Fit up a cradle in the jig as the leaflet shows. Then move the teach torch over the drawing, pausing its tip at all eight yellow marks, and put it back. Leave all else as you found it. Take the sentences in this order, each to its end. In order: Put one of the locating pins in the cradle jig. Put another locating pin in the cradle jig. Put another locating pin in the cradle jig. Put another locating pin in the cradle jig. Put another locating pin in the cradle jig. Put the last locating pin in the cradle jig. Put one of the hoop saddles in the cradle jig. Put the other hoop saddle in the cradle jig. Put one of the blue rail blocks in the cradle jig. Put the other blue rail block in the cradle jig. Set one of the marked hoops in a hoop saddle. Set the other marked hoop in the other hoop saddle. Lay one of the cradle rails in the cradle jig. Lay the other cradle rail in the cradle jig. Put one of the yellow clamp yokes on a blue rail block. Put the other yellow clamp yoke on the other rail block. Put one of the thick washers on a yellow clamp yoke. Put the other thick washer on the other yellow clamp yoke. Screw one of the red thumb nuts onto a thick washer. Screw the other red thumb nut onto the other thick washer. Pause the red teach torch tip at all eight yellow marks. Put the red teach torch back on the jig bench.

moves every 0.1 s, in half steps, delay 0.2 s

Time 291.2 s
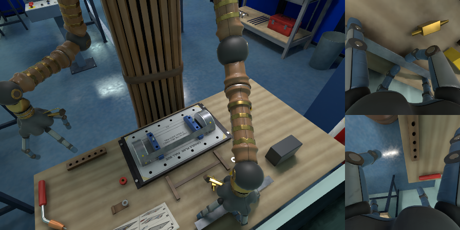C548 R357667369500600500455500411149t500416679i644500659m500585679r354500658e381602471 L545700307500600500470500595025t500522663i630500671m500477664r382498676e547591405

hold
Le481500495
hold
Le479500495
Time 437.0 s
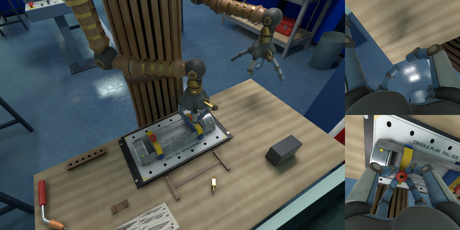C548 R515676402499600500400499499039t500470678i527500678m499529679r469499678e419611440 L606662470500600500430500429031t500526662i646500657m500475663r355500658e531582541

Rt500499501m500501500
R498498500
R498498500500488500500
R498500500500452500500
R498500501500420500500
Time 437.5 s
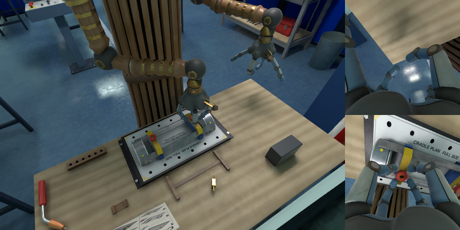C548 R515676402499600500400499499045t500467679i532500679m500532679r468500678e419611440 L606662470500600500430500429031t500526662i646500657m500475663r355500658e531582541

R498500501500408500500
R498500501500406500500
R496500499500406500500
R496500499500406500500
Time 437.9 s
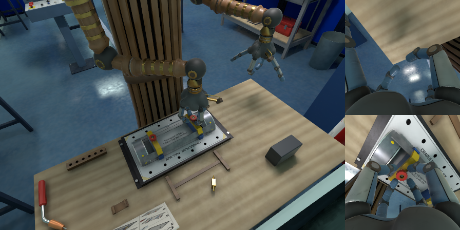C548 R515676402499600500414499449045t500467679i532500679m500532679r468500678e419611440 L606662470500600500430500429031t500526662i646500657m500475663r355500658e531582541

R498500500500406500500
R498498500500406500500
R498498500500406500500
R498500501500406500500
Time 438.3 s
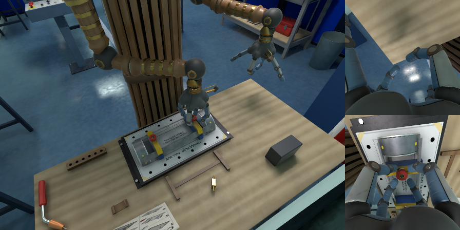C548 R515676402499600499479499402045t500467679i532500679m500532679r468500678e418611440 L606662470500600500430500429031t500526662i646500657m500475663r355500658e531582541

R500500502500408500500
R498500501500408500500
R496500501500410500500
R498500501500410500500
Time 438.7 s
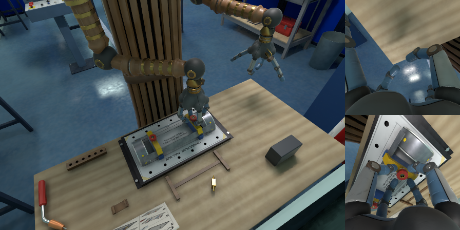C548 R515676402500600499549499413045t500467679i532500679m500532679r468500678e418611440 L606662470500600500430500429031t500526662i646500657m500475663r355500658e531582541

R498500500500410500500
R498500500500410500500
R498498500500410500500
R498498500500408500500
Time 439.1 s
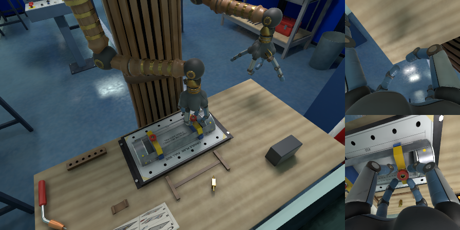C548 R515676402501600499594499466045t500467679i532500679m500532679r468500678e418611440 L606662470500600500430500429031t500526662i646500657m500475663r355500658e531582541

R498500501500406500500
R498500501500406500500
R498500500500408500500
R498498500500408500500
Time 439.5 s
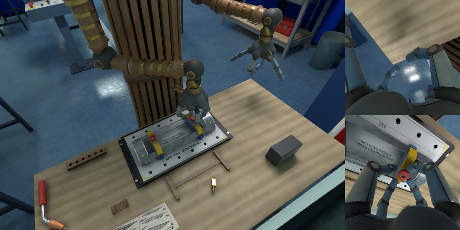C548 R515676402501600500596499528045t500467679i532500679m500532679r468500678e418611440 L606662470500600500430500429031t500526662i646500657m500475663r355500658e531582541

R498498500500406500500
R498498500498406500500
R498500500500406498500
R498500500500408500500
